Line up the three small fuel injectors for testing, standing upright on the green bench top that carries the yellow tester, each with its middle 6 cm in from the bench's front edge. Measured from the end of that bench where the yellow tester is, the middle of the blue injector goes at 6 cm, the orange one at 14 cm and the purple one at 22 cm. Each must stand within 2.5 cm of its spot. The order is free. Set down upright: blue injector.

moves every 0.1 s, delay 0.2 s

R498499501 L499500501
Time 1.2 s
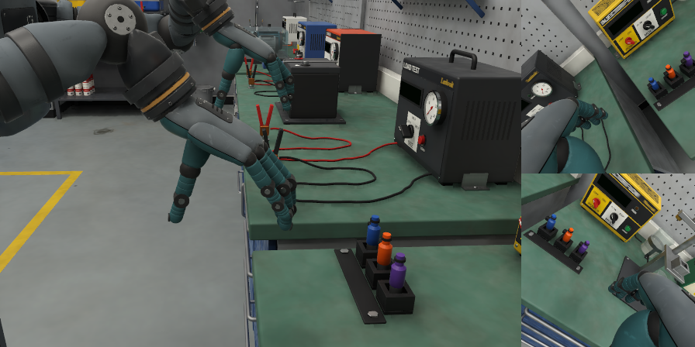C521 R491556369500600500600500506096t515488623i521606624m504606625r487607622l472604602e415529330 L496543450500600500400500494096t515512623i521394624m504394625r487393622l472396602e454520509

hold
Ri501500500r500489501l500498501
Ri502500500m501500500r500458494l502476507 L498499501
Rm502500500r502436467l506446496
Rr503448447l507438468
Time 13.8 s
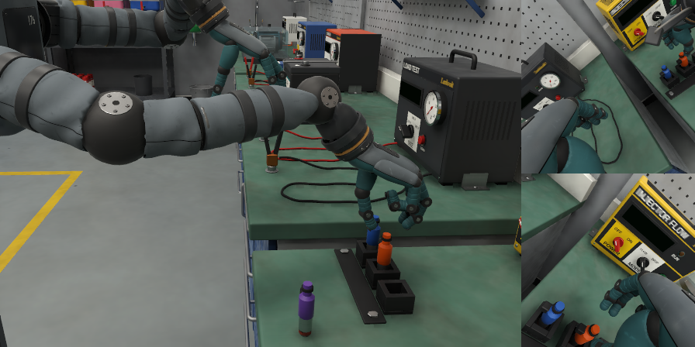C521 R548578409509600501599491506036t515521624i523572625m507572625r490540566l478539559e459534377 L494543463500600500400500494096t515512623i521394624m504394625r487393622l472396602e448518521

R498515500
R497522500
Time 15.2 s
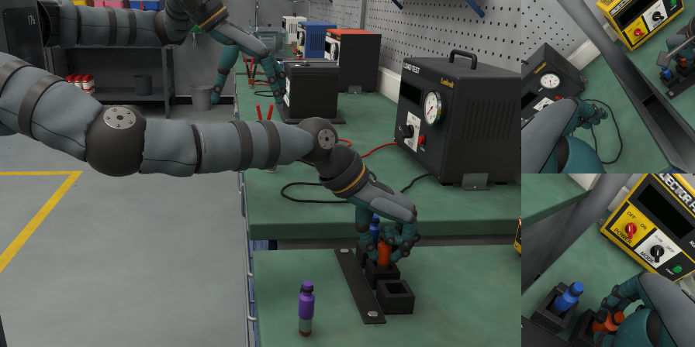C521 R548591409509600501599491506014t515531625i524560626m507560626r490540566l478539559e457539380 L494543463500600500400500494096t515512623i521394624m504394625r487393622l472396602e448518521

Rt501514496i499495498m499496497r500500497l501500497
R498497500t501514495i499494498m499494497
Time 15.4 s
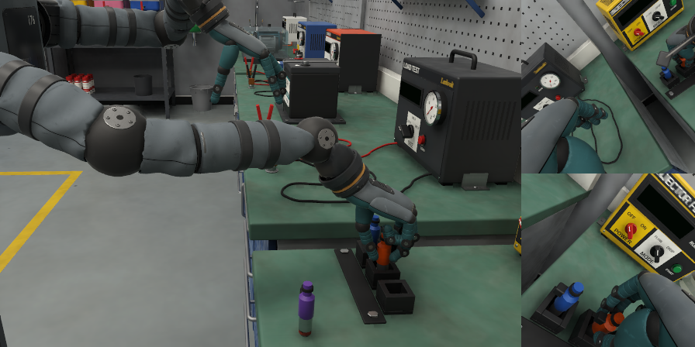C521 R548591409509600501599491506013t515531625i524559626m507559626r490540566l478539559e457539380 L494543463500600500400500494096t515512623i521394624m504394625r487393622l472396602e448518521

R498490500t501513496r500500497
R498480500i499492498r500500497l500500498
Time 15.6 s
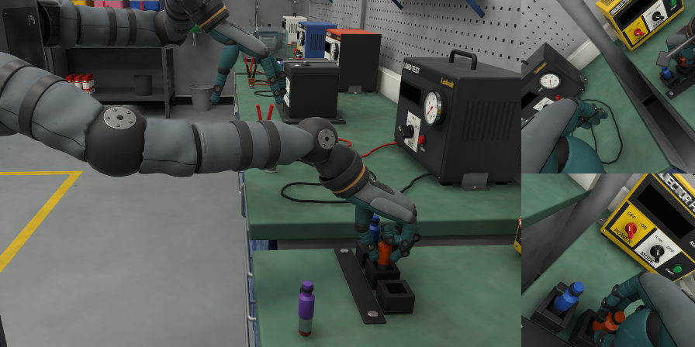C521 R548591409509600500599491506011t515533624i524560625m506559625r490540564l479539557e457539380 L494543463500600500400500494096t515512623i521394624m504394625r487393622l472396602e448518521

R497469500m500494498l500500498
R494463498r500500497l500501498
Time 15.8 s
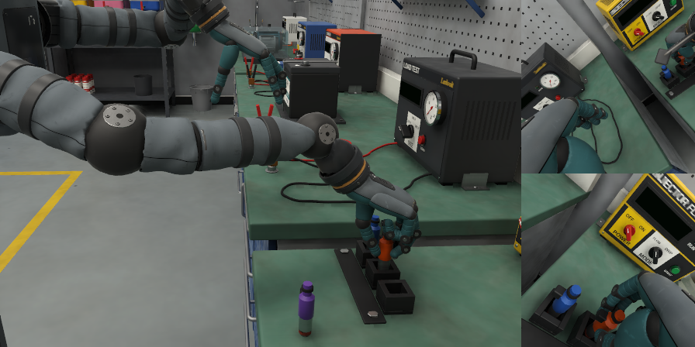C521 R548589409509600500599491507011t515534624i524560625m506559624r490540562l479539556e458538380 L494543463500600500400500494096t515512623i521394624m504394625r487393622l472396602e448518521

R479474494
R463492489r500501497l500501498
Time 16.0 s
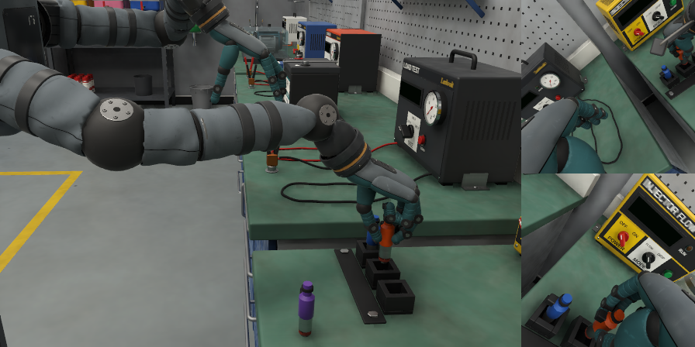C521 R548581409509600501599491506010t515533624i524559626m506559625r490540561l479540555e458536378 L494543463500600500400500494096t515512623i521394624m504394625r487393622l472396602e448518521

R454504486
R450510485
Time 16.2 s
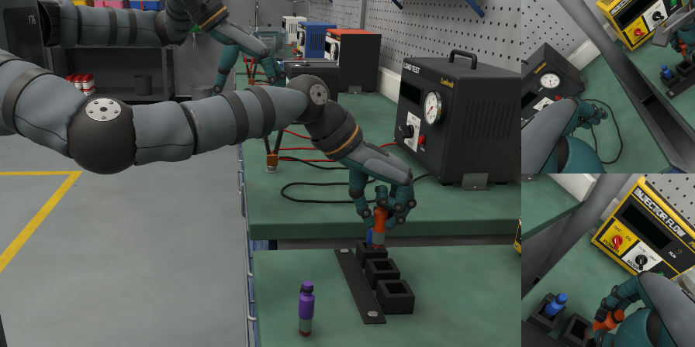C521 R542577407509600500599491506010t515533624i524559626m506559625r490540559l479540554e457535372 L494543463500600500400500494096t515512623i521394624m504394625r487393622l472396602e448518521

R451513486i498493497r500501498l500501498
R456515487
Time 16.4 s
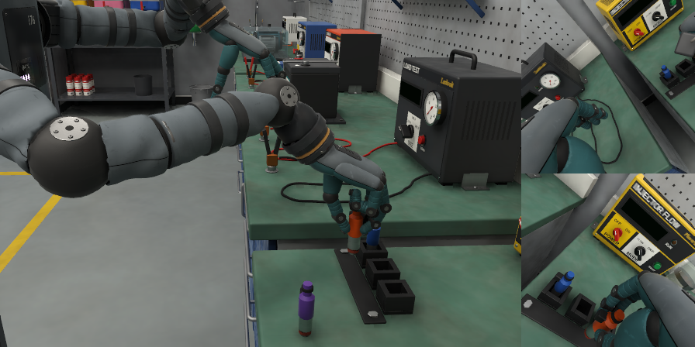C521 R532578404510600500599490506010t515533624i524559626m506559625r490541558l478541553e451537362 L494543463500600500400500494096t515512623i521394624m504394625r487393622l472396602e448518521

R466513491
R477510494r499501499
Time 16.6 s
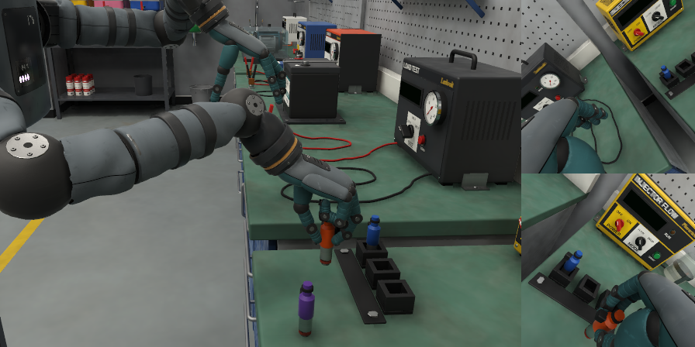C521 R522581401510600500599490506010t515533624i524559625m506559625r490541557l478541552e445539354 L494543463500600500400500494096t515512623i521394624m504394625r487393622l472396602e448518521

R488506497
hold
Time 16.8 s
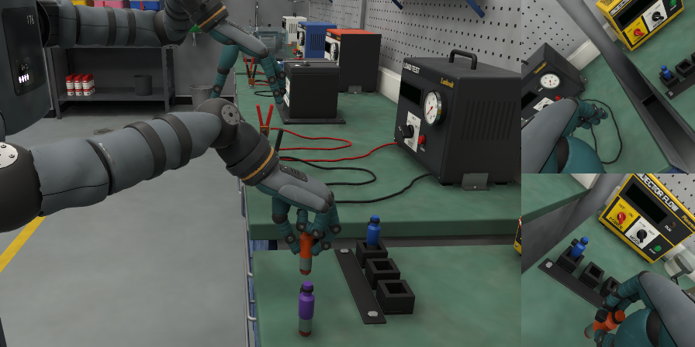C521 R515584399509600501599491506010t515533624i524559625m506559625r490542556l478542551e440540349 L494543463500600500400500494096t515512623i521394624m504394625r487393622l472396602e448518521

hold
R499499501
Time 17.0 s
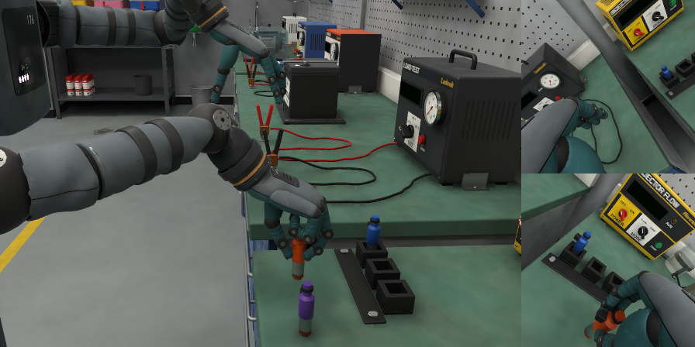C521 R514585399509600501599491506010t515533624i524559625m506559625r490542556l478542551e438540347 L494543463500600500400500494096t515512623i521394624m504394625r487393622l472396602e448518521

hold
hold
hold
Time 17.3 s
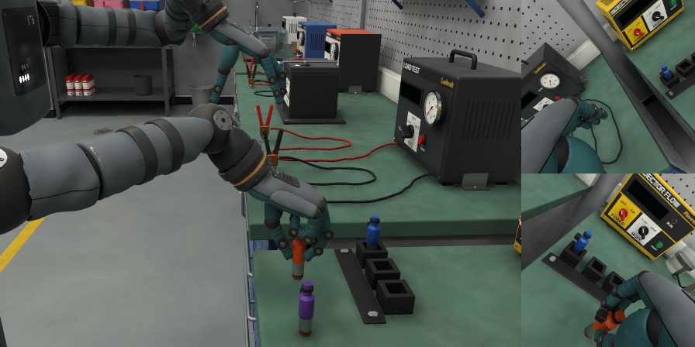C521 R514585399509600501599491506010t515533624i524559625m506559625r490542556l478542551e438540347 L494543463500600500400500494096t515512623i521394624m504394625r487393622l472396602e448518521

R499499501
hold
R499499501
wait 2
R499505501
R499511501
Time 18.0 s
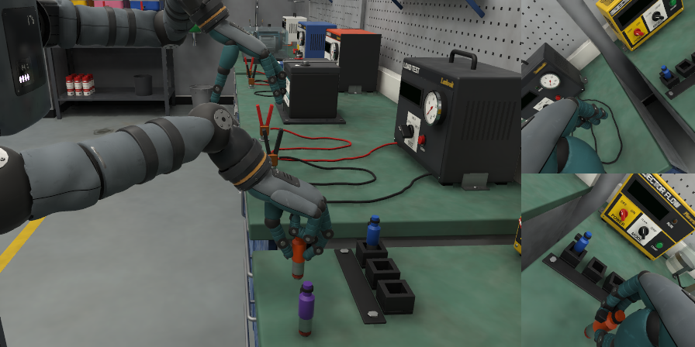C521 R514585399509600501599491506010t515533624i524559625m506559625r490542556l478542551e438540348 L494543463500600500400500494096t515512623i521394624m504394625r487393622l472396602e448518521

R498515500
R498516500
